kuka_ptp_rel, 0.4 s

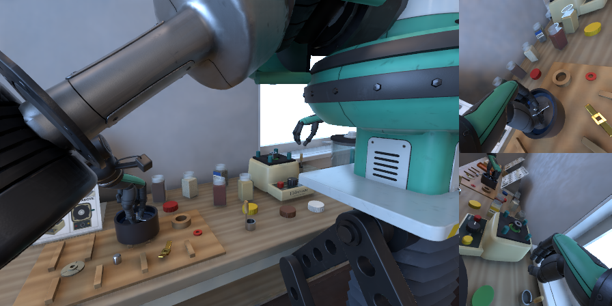R joints -62 139 14 77 -148 -45 -119, 539 -271 150, 12 24 -96, 42 87 26, 10, tips 15 35 124, 21 59 125, 4 60 125, -12 60 122, -27 62 109. L joints -32 53 21 110 75 -51 -34, 359 400 56, 0 0 -100, -87 50 0, 8, tips 15 -30 124, 15 -64 125, 7 -43 74, -10 -40 66, -21 -39 59. Torso joints 339. Base. Camera -214 372 343, 90 -36 -24, -38 -92 -3

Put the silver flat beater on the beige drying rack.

R: GRIP(9.8)
L: GRIP(0.0)
L: SET_thumb({thumb_x 1.1, thumb_y -4.5, thumb_z -1.2})
L: SET_index({index_x 1.5, index_y 8.2, index_z -2.2})
L: SET_middle({middle_x 0.1, middle_y 0.1, middle_z -2.6})
L: SET_ring({ring_x 0.0, ring_y 0.1, ring_z -2.7})
L: SET_little({little_x 0.9, little_y 0.1, little_z -3.1})
